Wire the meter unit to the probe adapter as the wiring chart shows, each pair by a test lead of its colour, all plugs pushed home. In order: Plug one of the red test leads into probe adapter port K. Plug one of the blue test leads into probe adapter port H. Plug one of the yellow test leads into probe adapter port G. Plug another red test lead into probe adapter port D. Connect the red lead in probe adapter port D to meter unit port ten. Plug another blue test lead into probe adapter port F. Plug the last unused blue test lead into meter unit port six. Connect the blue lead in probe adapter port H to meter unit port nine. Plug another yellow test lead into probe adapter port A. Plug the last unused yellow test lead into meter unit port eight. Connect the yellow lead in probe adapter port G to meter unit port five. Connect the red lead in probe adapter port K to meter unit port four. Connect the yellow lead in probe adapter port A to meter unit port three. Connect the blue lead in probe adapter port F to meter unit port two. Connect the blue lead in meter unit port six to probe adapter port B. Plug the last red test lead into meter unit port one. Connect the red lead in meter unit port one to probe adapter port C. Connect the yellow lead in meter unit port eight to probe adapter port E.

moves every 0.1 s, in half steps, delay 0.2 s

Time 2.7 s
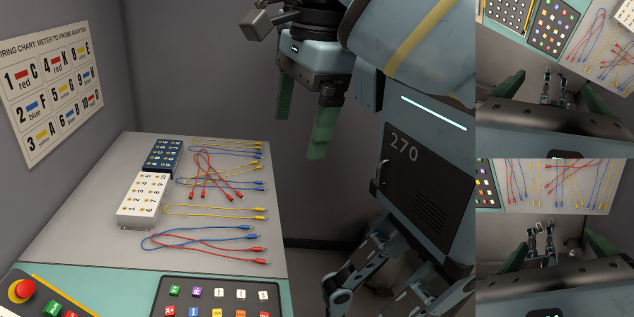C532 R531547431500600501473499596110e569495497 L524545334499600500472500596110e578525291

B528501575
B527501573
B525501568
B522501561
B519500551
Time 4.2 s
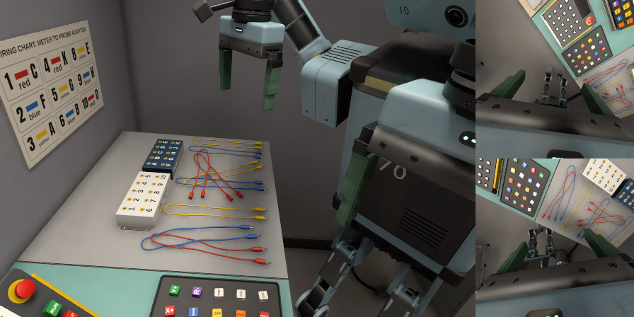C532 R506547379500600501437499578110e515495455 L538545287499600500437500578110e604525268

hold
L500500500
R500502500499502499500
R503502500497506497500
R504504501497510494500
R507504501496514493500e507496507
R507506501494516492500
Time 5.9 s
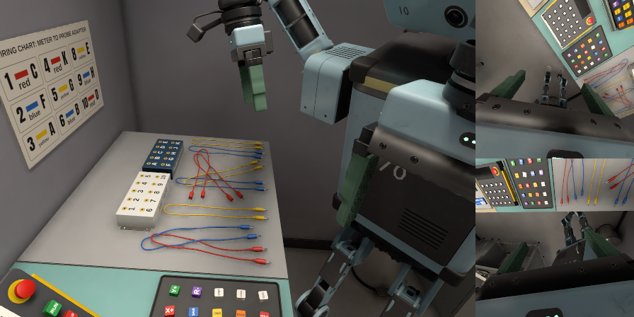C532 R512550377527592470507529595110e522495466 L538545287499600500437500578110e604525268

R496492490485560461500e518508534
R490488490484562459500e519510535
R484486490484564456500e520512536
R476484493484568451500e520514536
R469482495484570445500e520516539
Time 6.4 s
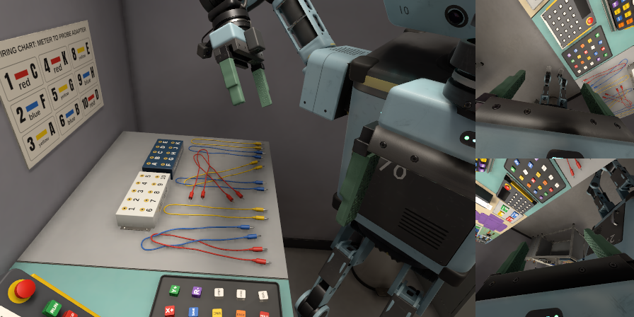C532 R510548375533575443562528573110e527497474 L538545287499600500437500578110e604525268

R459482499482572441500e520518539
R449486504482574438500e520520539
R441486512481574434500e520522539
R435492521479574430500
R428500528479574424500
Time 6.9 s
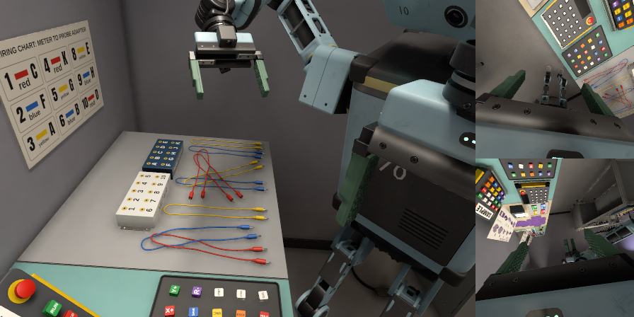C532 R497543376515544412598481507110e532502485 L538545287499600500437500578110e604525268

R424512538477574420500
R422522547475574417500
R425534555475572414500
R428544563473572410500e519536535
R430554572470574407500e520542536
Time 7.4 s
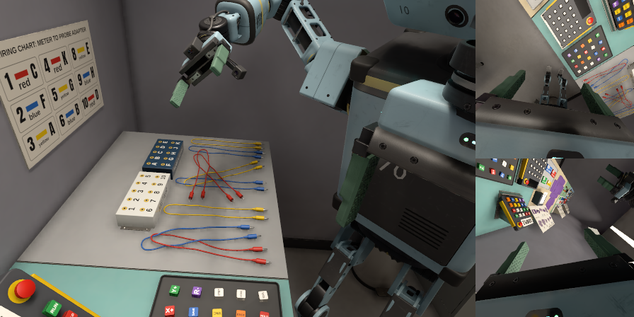C532 R479547386481527406552421467110e537510494 L538545287499600500437500578110e604525268

R433562583466576406500
R435568593462578404500
R439566600457580406500
R447562604453578410500
R454556605449576415500e527542526
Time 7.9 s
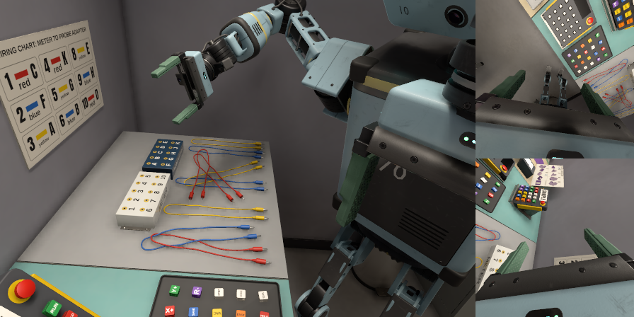C532 R461564409443532424453412498110e543522503 L538545287499600500437500578110e604525268

R464552604448576422500e527540524
R472550601445574427500e529542522
R482550594444572432500e526546519
R490556585444570432500e522548518
R501556574442568433500e520548517
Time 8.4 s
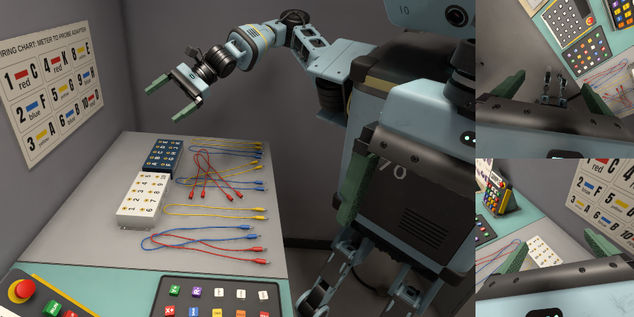C532 R452579436429549449434479572110e551533510 L538545287499600500437500578110e604525268

R511560563442564436500e520548514
R521562551444560437500e517548511
R526560536447558437500e514548508
R530558526448554439500e509546506
R533558515450550440500e507546504
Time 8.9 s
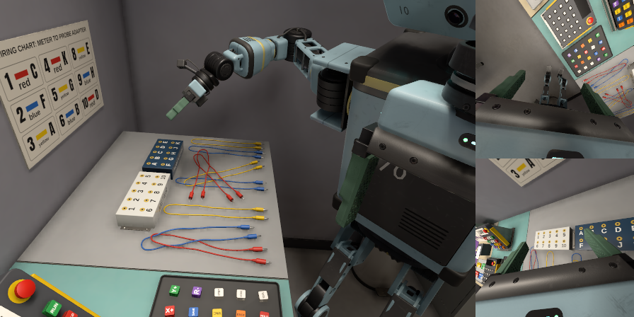C532 R456594451438567458494549587110e556546513 L538545287499600500437499578110e604525268

R535550506454548441500e506546503
R540548497457544441500e503544500
R538540489459538444500e503542500
R537536485462534447500e497540497
R535530481465532447500e497538497
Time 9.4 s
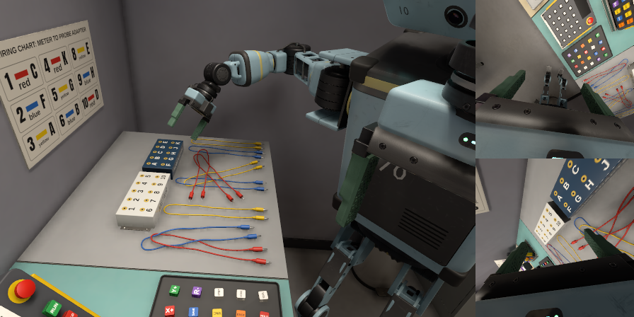C532 R467609451461576448562563546110e557558514 L538545287499600500437500578110e604525268

R536526480468528450500e499536496
R535520475472524454500e499534496
R532516475475520457500e499532496
R528510477478518459500e494528494
R527508478481514462500e499526496
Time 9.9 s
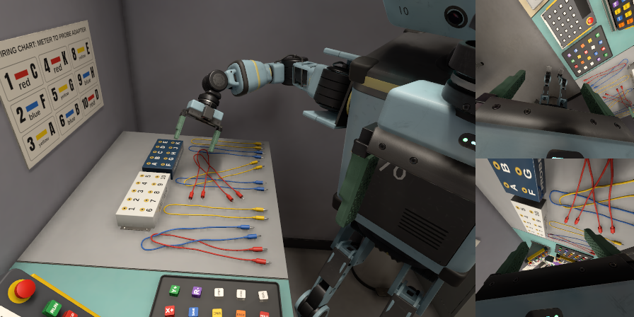C532 R475614446479574436591539515110e557568513 L538545287499600500437500578110e604525268

R524506481482512466500e499522496
R520504483484510471500e500518497
R518504484487508473500e494520494
R515502487490506479500e496514496
R513500490491504483500e500512497
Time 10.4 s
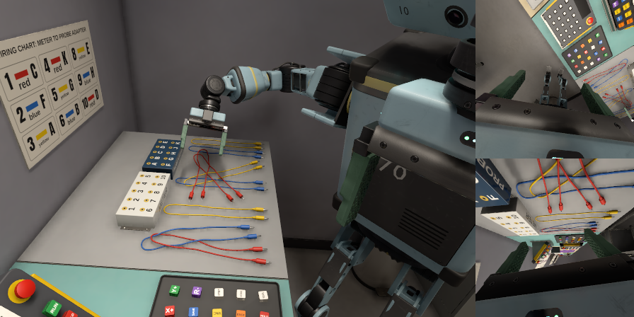C532 R481616441493567426599511501110e556574511 L538545287499600500437500578110e604525268

R508500491494504486500e496512496
R506500494497502492500
hold
R501500499499500499500
hold
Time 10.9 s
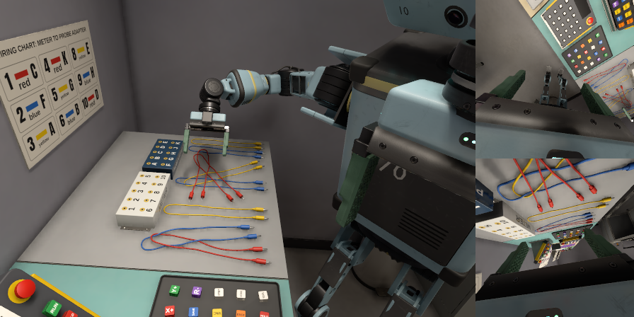C532 R483616439498564423600500498110e556576511 L538545287499600500437500578110e604525268

hold
R500526500501500501460
R500554500501500501460
R500570500500500500460e496516496
R499572501500500500460e494520492
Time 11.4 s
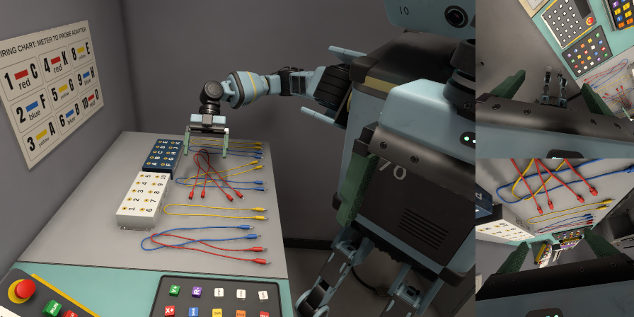C532 R483622439498564424600500498095e555577511 L538545287499600500437500578110e604525268

R501562501500500500460e497516494
R500542500500500500460e496510496
R501524501503500500471e497506497
Re500500500
R500502500500500500500
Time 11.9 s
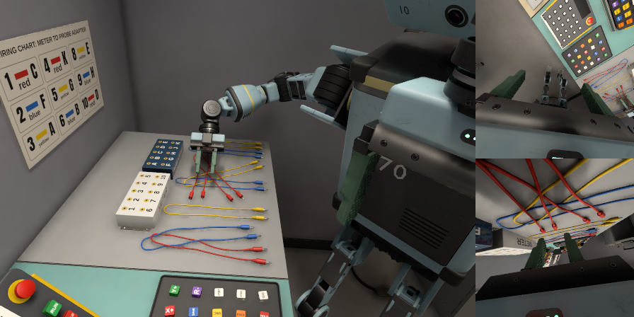C532 R483635439498565424600500498023e554580509 L538545287499600500437500578110e604525268

hold
hold
R500504475
R499512449500498500500
R498522442
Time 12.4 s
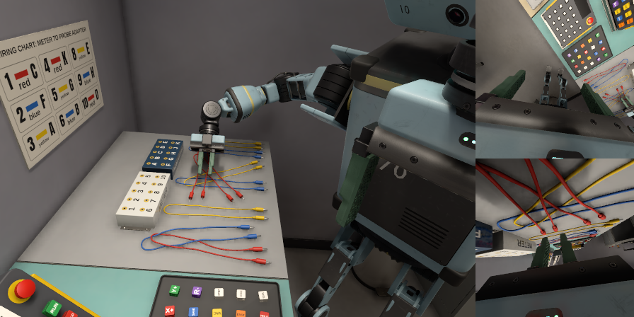C532 R483636437498564424600500498023e553580509 L538545287499600500437500578110e604525268

R498532451500498500500
R499532466
R498528482e486512492
R501516493
hold
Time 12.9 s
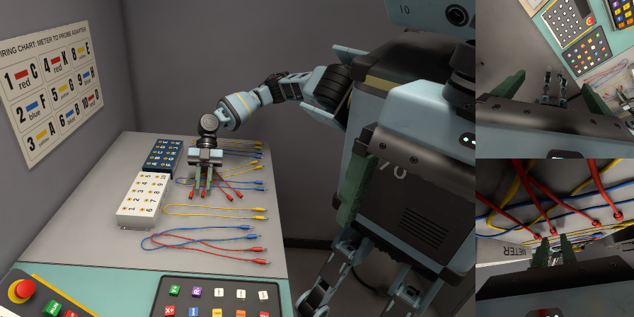C532 R483644425500565424600500499023e545581507 L538545287499600500437500578110e604525268

R500498500
hold
hold
hold
R499502499e494494500
R499506499e482476502
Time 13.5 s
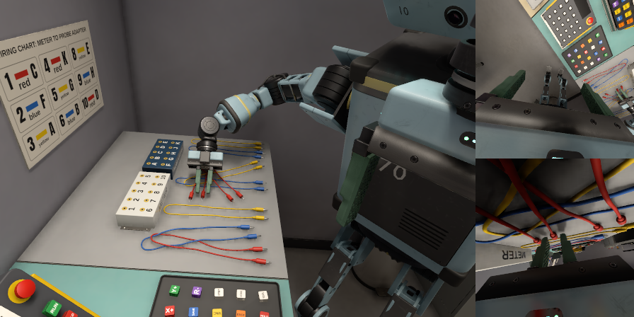C532 R483644425499564424600500499023e545582506 L538545287499600500437500578110e604525268

R500510500e475462503
R500512500e472464500
R500510500e472468498
R500500500e501506499
Re511516500
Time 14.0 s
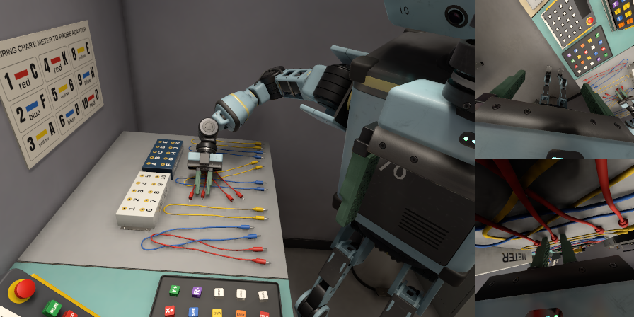C532 R483645425499564423600500499022e539574507 L538545287499600500437500578110e604525268

hold
hold
hold
hold
R500502500
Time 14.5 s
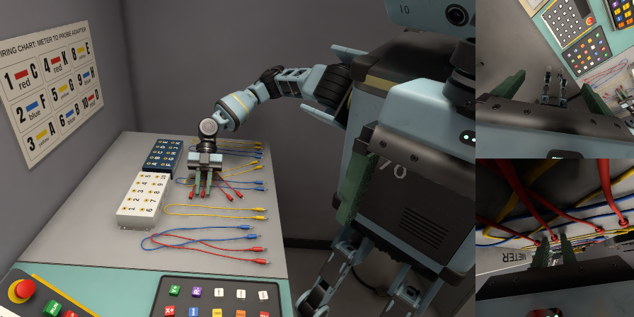C532 R483645425499564424600500499023e541576507 L538545287499600500437500578110e604525268

R500502500500500500478
hold
hold
hold
hold
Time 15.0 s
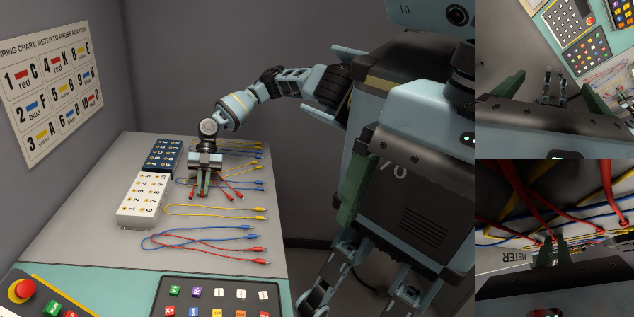C532 R483645425499564424600500499011e541576507 L538545287499600500437500578110e604525268

hold
hold
hold
R501484501508494500500
R499462504517486500500
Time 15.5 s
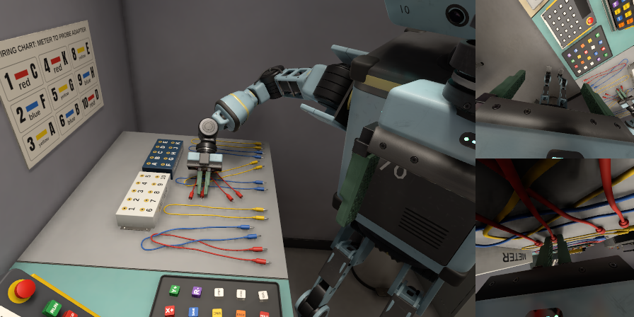C532 R483645425499564423600500499011e541576507 L538545287499600500437500578110e604525268

R494444506524480501500e467442499 Le500498500
R493438513527476501500
R492438517528474502500
R486440526528474505500
R484448531530474507500
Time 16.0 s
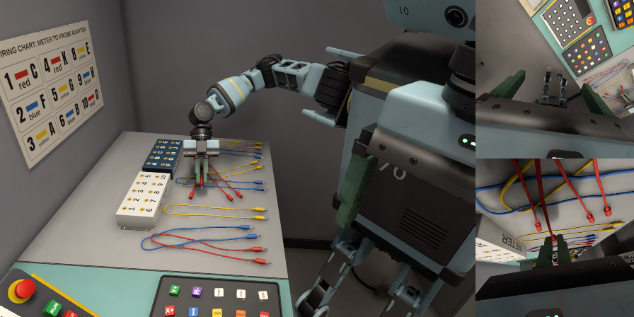C532 R481632428510579440599500517011e534565506 L538545287499600500437500578110e605525268

R481454537531476508500
R477458541530476509500
R475462546528474511500
R474468550528474511500
R473472554527474512500e487498493
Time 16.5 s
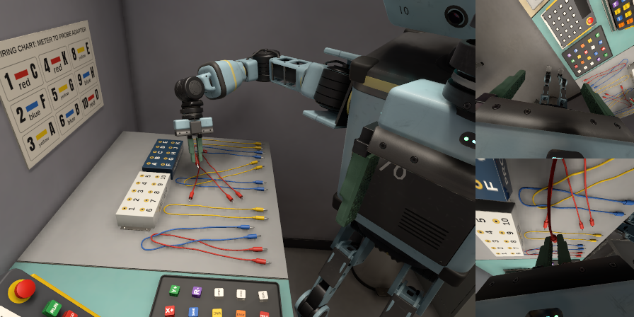C532 R476619439514593466592500539011e529561504 L538545287499600500437500578110e605525268

R470476557527476515500e493502496
R468480559526476517500
R470482560526474517500
R470486563526474517500
R468488561523476519500
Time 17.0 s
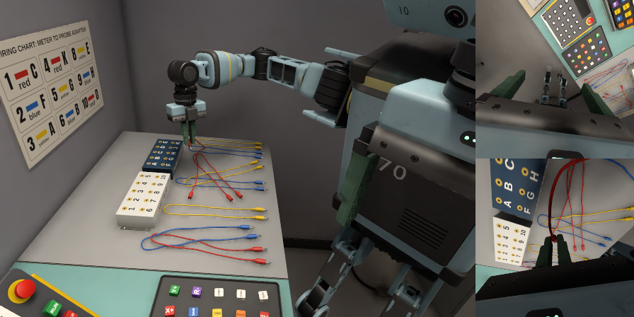C532 R468613454505600492580500560011e528560504 L538545287499600500437500578110e605525268

R468490561522476521500
R468492561523476522500e519508510
R468496559522476524500
R470498557519476524500
R471502558519474524500
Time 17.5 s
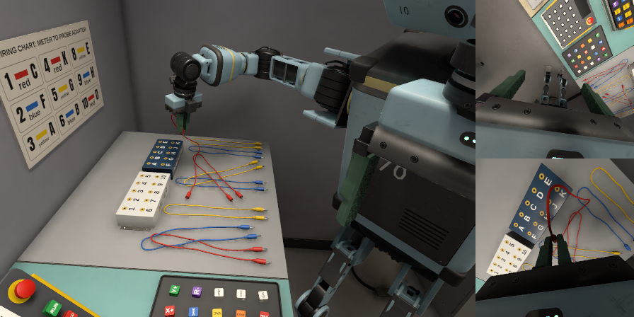C532 R459611470486598512565500576011e532561506 L538545287499600500437500578110e605525268

R473506557517474525500
R473510554516476527500
R474516550515476528500e544512515
R475524546515476528500
R479532539512478525500
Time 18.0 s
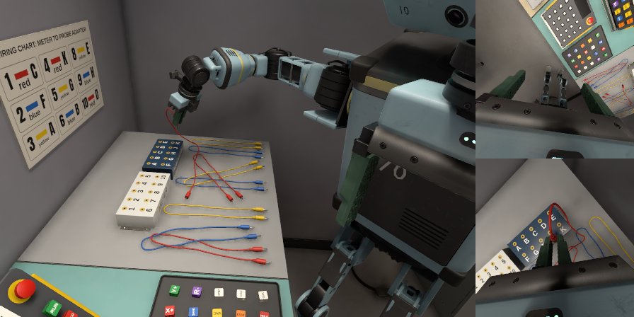C532 R452613485460589520545500589011e542562510 L538545287499600500437500578110e605525268

R486538529509480522500
R492538517506486517500
R497534509503490511500
R499520501
R500508500500498503500
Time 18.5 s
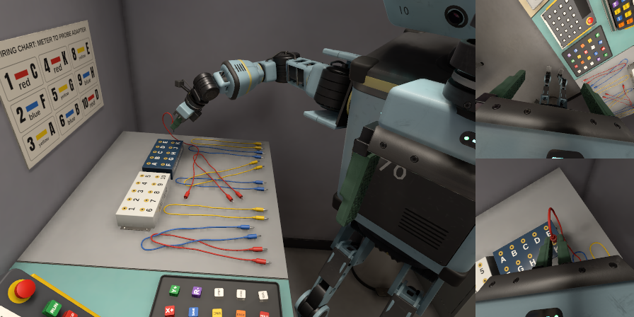C532 R448622491441579519530500595011e550564512 L538545287499600500437500578110e605525268

hold
hold
hold
hold
R497514494
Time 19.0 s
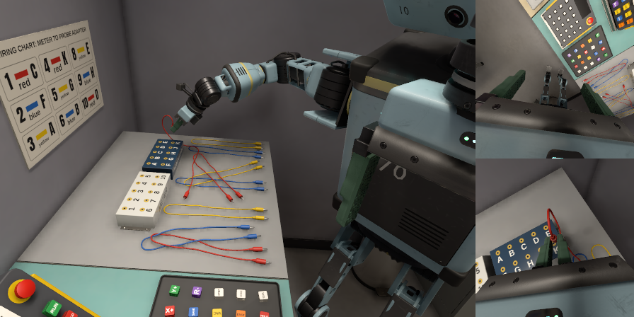C532 R448623491440578518529500596011e551564512 L538545287499600500437500578110e605525268

R493528487500500497500e484506496
R493530487e483510495
R494524492
R499514496
hold
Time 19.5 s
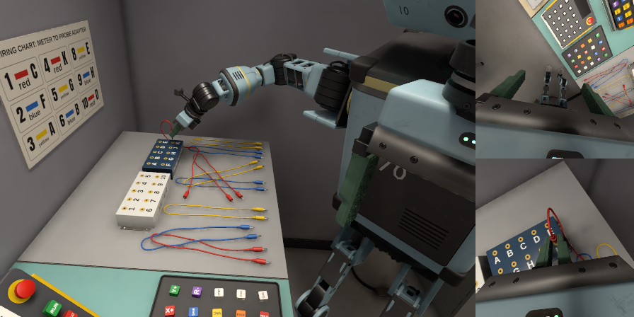C532 R447629489441579518529500596011e547565511 L538545287499600500437500578110e604525268

hold
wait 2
R500504500
R500508500
R500512500
R500516500
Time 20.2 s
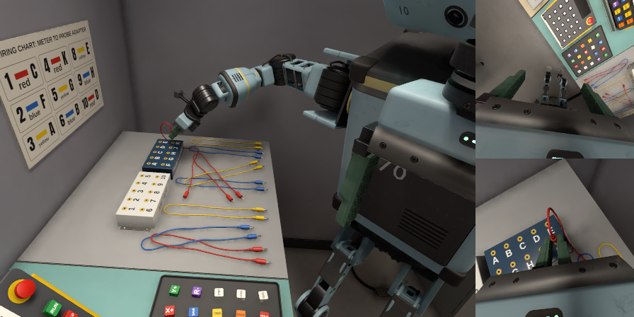C532 R447630489441579518529500596011e547565511 L538545287499600500437500578110e605525268

R500524500
R503538500
R503550500
R499544501
hold
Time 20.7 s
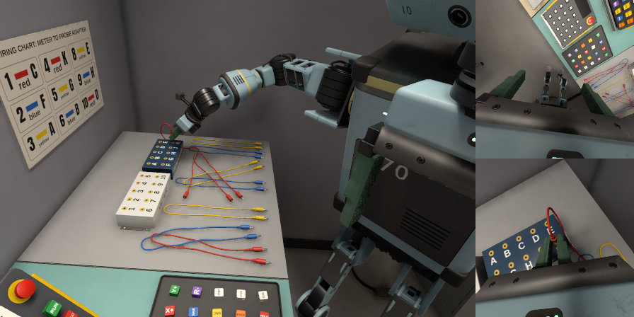C532 R448633489440578519529500596011e546566511 L539545287499600500437499578110e605525268

R501522501
hold
R500520500
R500512500
R500504500498500493510
R500502500497500494506
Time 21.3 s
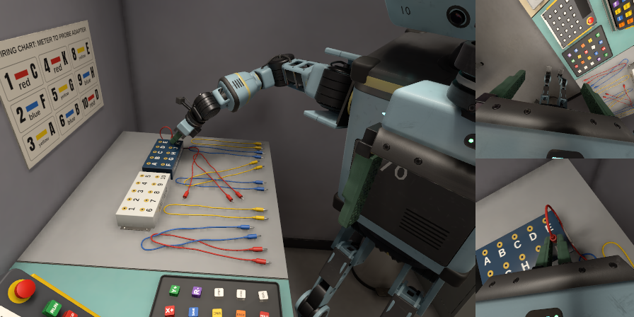C532 R448634489439577519529500596011e546566511 L538545287499600500437499578110e604525268

hold
hold
R501498499501500499505
R508476497500500494500e509498503
R518448495496500487500e517494505
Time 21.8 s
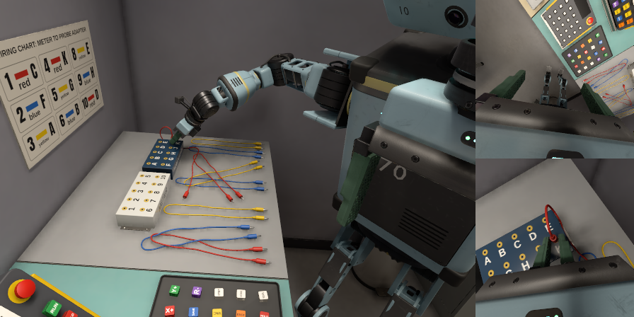C532 R448634489441579518529500596017e546565511 L538545287499600500437500578110e605525268

R531422494493498479500e518484507
R544410492491498472500e516478507
R554418493491498466500e510482504
R558432495489496462500
R561452495489496462500
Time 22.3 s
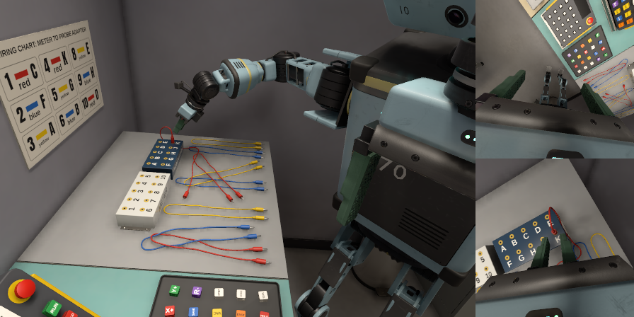C532 R455617487455589513529500596022e550561512 L538545287499600500437500578110e605524268

R564464498489498462500
R566478500489498462500
R566488500489498462500
R568500502489498462500e504498501
R571508504491498461500e504500501
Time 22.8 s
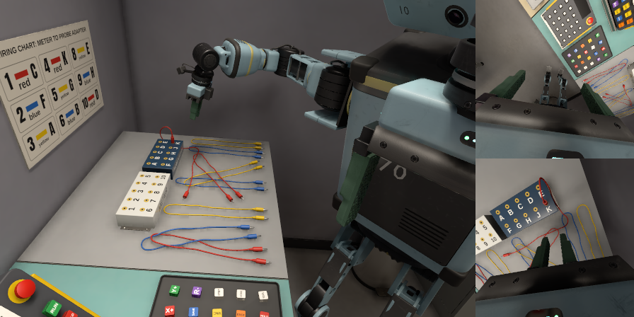C532 R472607487487599503526500597022e551558513 L538545287499600500437500578110e605525268

R574514504491496461500e507490501
R575520503491496461500e511470503
R575524503491498463500e510456501
R575528503491498463500e507460501
R576536504492498462500e501462499
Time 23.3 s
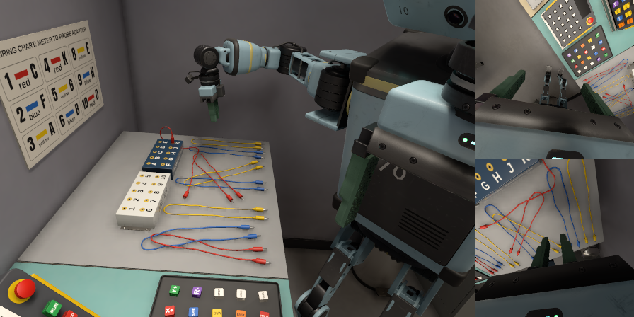C532 R491610487522597495523500597022e553553513 L538545287499600500437500578110e605525268

R575540503492498462500e494472497
R572548503492496462500
R567554503491496463500
R557564502494498463500
R547572501494498463500
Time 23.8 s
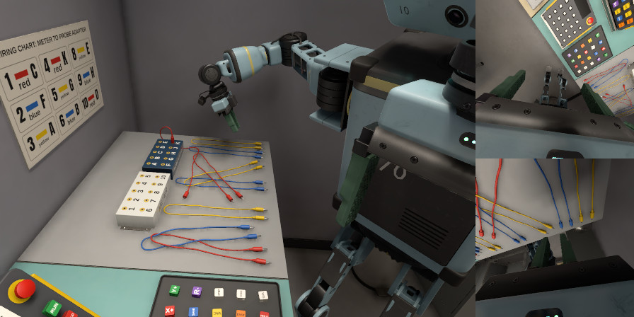C532 R512621488554583489520500598022e551548512 L538545287499600500437500578110e605525268

R530568501494498469500
R516558501494498477500
R506534500497498489500
hold
hold
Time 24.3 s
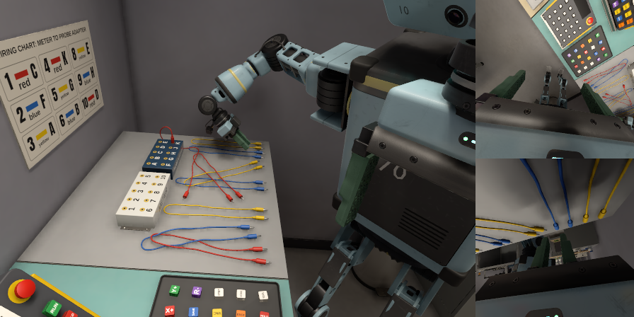C532 R521638489575564486518500598022e537552508 L538545287499600500437500578110e605525268

hold
R527508498e520502508
R552518498
R552526498
R535530498501500499500
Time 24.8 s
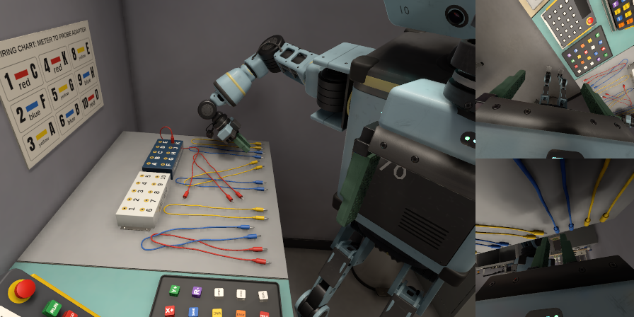C532 R525639488575564486518500598022e540552510 L538545287499600500437500578110e605525268

R517528500
R506522500
R500512500
hold
hold
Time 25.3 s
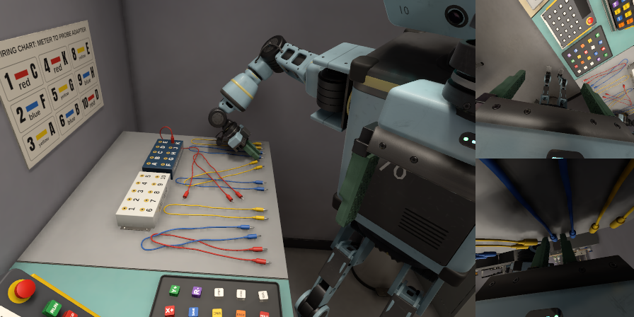C532 R531645488576564486518500598022e539552509 L538545287499600500437500578110e605525268

hold
R500504500501500501478
hold
hold
hold
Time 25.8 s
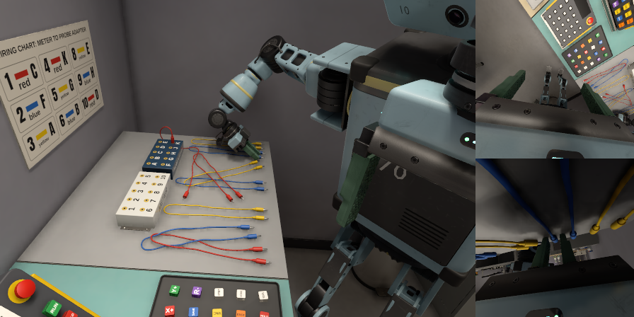C532 R531645487576564486518500598011e539552509 L538545287499600500437500578110e605525268

hold
hold
hold
R499478504502498510500
R494452503505498521500e568474521
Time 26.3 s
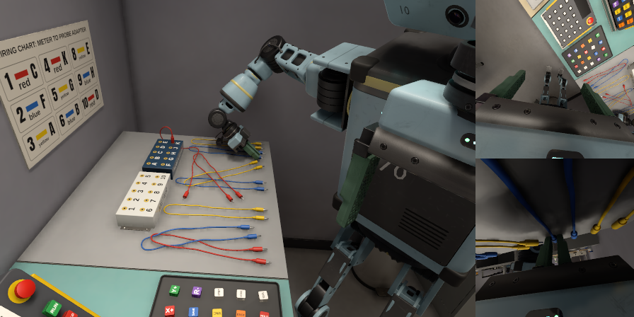C532 R531645488576564486518500598011e539552509 L538545287499600500437500578110e605525268

R486430497505498530500e587466523
R473422493506498534500e582466516
R459426491506500537500e568472507
R447432488506500537500e551482505
R436442486506498537500e531490502
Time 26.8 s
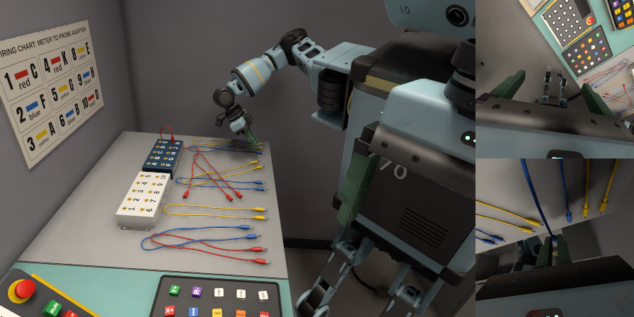C532 R524627486552585491517500599011e558545513 L538545287499600500437500578110e605525268

R426450484506498539500e516498501
R418460482505498538500e500504500
R411464480505500538500e489508500
R405472478506500539500e479512499
R402478478506498539500e472512498
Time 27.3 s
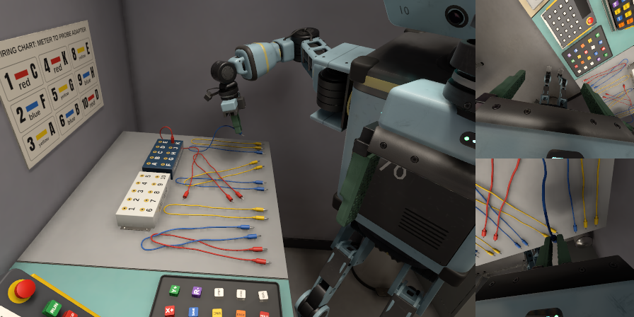C532 R505616482523597496516500599011e562544514 L538545287499600500437500578110e605525268

R401484479506498539500e467512496
R401486479506498539500e465512496
R401490479505498538500e465512496
R401492479506498539500e466512495
R403498479506500539500e463512492
